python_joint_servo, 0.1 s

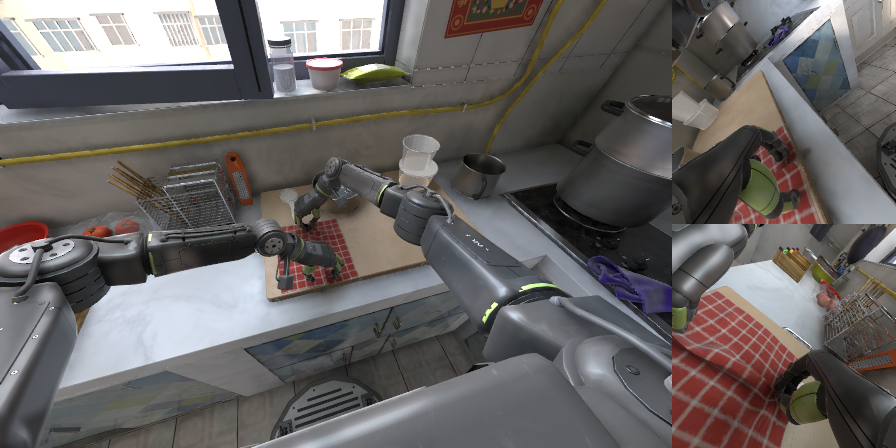R joints 70 10 -75 32 108 -68 -79, 600 -62 39, 0 1 -100, 1 100 1, 0, tips 16 45 122, 22 57 125, 6 53 123, -10 43 56, -22 41 51. L joints 79 19 -106 93 91 -35 -21, 408 -67 40, 0 -2 -100, -1 100 -2, 47, tips 14 -15 124, 24 -77 125, 6 -78 125, -10 -40 66, -22 -39 60. Torso joints 418. Base. Head -15 48. Camera 99 -21 605, 64 -17 -74, -26 -97 0
right.servo_j([1.229, 0.177, -1.317, 0.561, 1.886, -1.193, -1.374])
right.gripper.move(0.000)
right.move_thumb(0.016, 0.045, 0.122)
right.move_index(0.022, 0.057, 0.125)
right.move_middle(0.006, 0.053, 0.123)
right.move_ring(-0.010, 0.043, 0.056)
right.move_little(-0.022, 0.041, 0.051)
left.servo_j([1.378, 0.335, -1.848, 1.619, 1.594, -0.607, -0.370])
left.gripper.move(0.047)
left.move_thumb(0.014, -0.015, 0.124)
left.move_index(0.024, -0.077, 0.125)
left.move_middle(0.006, -0.078, 0.125)
left.move_ring(-0.010, -0.040, 0.066)
left.move_little(-0.022, -0.039, 0.060)
torso.move(0.418)
base.move(0.000, 0.000, 0.000)
head.move(-0.262, 0.837)

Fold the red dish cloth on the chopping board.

right.servo_j([1.228, 0.173, -1.317, 0.555, 1.886, -1.193, -1.377])
right.move_thumb(0.019, 0.071, 0.108)
right.move_index(0.020, 0.042, 0.118)
right.move_middle(0.005, 0.042, 0.117)
right.move_ring(-0.011, 0.043, 0.056)
right.move_little(-0.021, 0.041, 0.052)
left.servo_j([1.378, 0.326, -1.856, 1.609, 1.602, -0.597, -0.375])
left.gripper.move(0.060)
left.move_thumb(0.016, -0.006, 0.125)
left.move_index(0.024, -0.084, 0.125)
left.move_middle(0.006, -0.083, 0.125)
head.move(-0.264, 0.837)
